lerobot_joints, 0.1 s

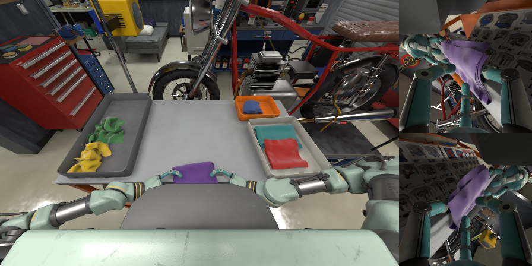R joints 56 54 -121 131 131 27 -102, 285 -56 896, 29 83 -47, 16 44 88, 43, tips 0 -29 146, 26 15 146, -26 15 145. L joints 6 60 -59 132 49 -21 -6, 281 86 897, 31 -82 -47, -17 44 -88, 44, tips 0 31 146, 26 -15 146, -26 -15 146. Torso joints 460. Base. Head 0 52. Camera 99 0 1489, 61 0 -79, 0 -100 0
{"right_j1.pos": 56.0, "right_j2.pos": 54.4, "right_j3.pos": -120.8, "right_j4.pos": 131.3, "right_j5.pos": 130.7, "right_j6.pos": 27.1, "right_j7.pos": -101.8, "right_grip.pos": 30, "right_thumb_x.pos": 0.0, "right_thumb_y.pos": -29.4, "right_thumb_z.pos": 145.9, "right_index_x.pos": 25.6, "right_index_y.pos": 15.1, "right_index_z.pos": 145.8, "right_middle_x.pos": -25.6, "right_middle_y.pos": 14.8, "right_middle_z.pos": 145.4, "left_j1.pos": 6.2, "left_j2.pos": 59.7, "left_j3.pos": -58.7, "left_j4.pos": 131.8, "left_j5.pos": 48.7, "left_j6.pos": -21.4, "left_j7.pos": -6.0, "left_grip.pos": 31, "left_thumb_x.pos": 0.0, "left_thumb_y.pos": 30.8, "left_thumb_z.pos": 145.9, "left_index_x.pos": 25.7, "left_index_y.pos": -14.8, "left_index_z.pos": 145.6, "left_middle_x.pos": -25.8, "left_middle_y.pos": -15.0, "left_middle_z.pos": 145.7, "t1.pos": 459.9, "forward.pos": 0.0, "left.pos": 0.0, "turn_left.pos": 0.0, "pan.pos": 0.0, "tilt.pos": 52.0}

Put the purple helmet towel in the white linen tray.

{"right_j1.pos": 56.0, "right_j2.pos": 54.4, "right_j3.pos": -120.8, "right_j4.pos": 131.3, "right_j5.pos": 130.8, "right_j6.pos": 27.1, "right_j7.pos": -101.9, "right_grip.pos": 27, "right_thumb_x.pos": 0.0, "right_thumb_y.pos": -28.9, "right_thumb_z.pos": 146.0, "right_index_x.pos": 24.9, "right_index_y.pos": 14.8, "right_index_z.pos": 145.8, "right_middle_x.pos": -23.9, "right_middle_y.pos": 14.0, "right_middle_z.pos": 145.8, "left_j1.pos": 6.2, "left_j2.pos": 59.7, "left_j3.pos": -58.7, "left_j4.pos": 131.8, "left_j5.pos": 48.7, "left_j6.pos": -21.4, "left_j7.pos": -6.0, "left_grip.pos": 25, "left_thumb_x.pos": 0.0, "left_thumb_y.pos": 25.5, "left_thumb_z.pos": 144.5, "left_index_x.pos": 18.9, "left_index_y.pos": -10.9, "left_index_z.pos": 143.7, "left_middle_x.pos": -19.0, "left_middle_y.pos": -10.7, "left_middle_z.pos": 143.7, "t1.pos": 460.0, "forward.pos": 0.0, "left.pos": 0.0, "turn_left.pos": 0.0, "pan.pos": -0.1, "tilt.pos": 52.0}
